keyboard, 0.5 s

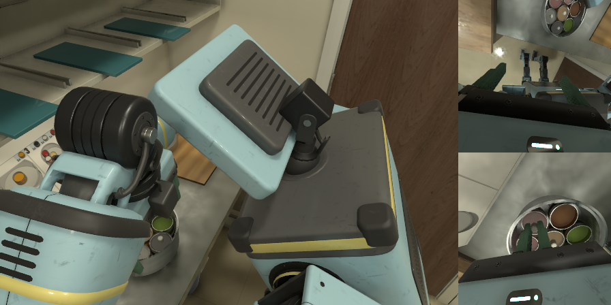R -260 656 523, 0 100 0, 79 0 61, 13. L -95 376 290, 6 98 20, 32 -21 92, 110. Base. Camera 1582, 2 63 78, 100 -4 0

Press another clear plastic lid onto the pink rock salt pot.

R> f9 x6
